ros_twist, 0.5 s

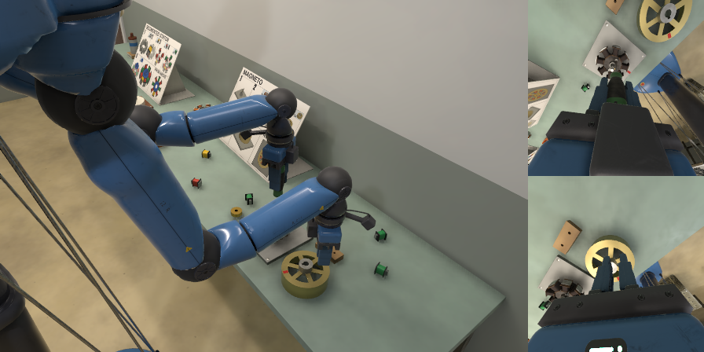R 473 -363 112, 0 0 -100, -79 -62 0, 16. L 538 -169 211, 0 0 -100, -98 -19 0, 30. Base. Camera -134 -668 836, 63 51 -59, 64 -77 1

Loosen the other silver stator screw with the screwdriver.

right_twist: {linear: {x: 0.000, y: 0.000, z: 0.000}, angular: {x: 0.00, y: 0.00, z: 0.00}}
right_gripper: {position: 0.016}
left_twist: {linear: {x: 0.003, y: -0.001, z: -0.001}, angular: {x: 0.00, y: 0.01, z: -1.93}}
left_gripper: {position: 0.000}
cmd_vel: {linear: {x: 0.000, y: 0.000}, angular: {z: 0.000}}
